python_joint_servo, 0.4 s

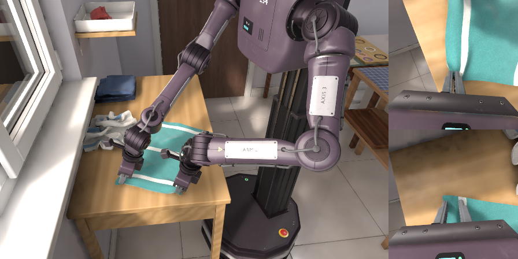R joints 40 -12 -46 32 1 -62 70, 611 11 778, 33 -17 -93, -43 -90 1, 24. L joints 28 42 -61 93 -48 -38 67, 441 136 782, 23 -19 -96, -64 -77 0, 3. Torso joints 824. Base. Camera 634 753 1577, -29 -72 -64, -93 37 0
right.servo_j([0.696, -0.218, -0.811, 0.563, 0.014, -1.082, 1.222])
right.gripper.move(0.024)
left.servo_j([0.487, 0.726, -1.063, 1.619, -0.842, -0.659, 1.177])
left.gripper.move(0.003)
torso.move(0.824)
base.move(0.000, 0.000, 0.000)

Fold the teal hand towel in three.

right.servo_j([0.679, -0.200, -0.813, 0.588, 0.015, -1.083, 1.219])
right.gripper.move(0.017)
left.servo_j([0.488, 0.723, -1.065, 1.613, -0.845, -0.659, 1.176])
left.gripper.move(0.000)
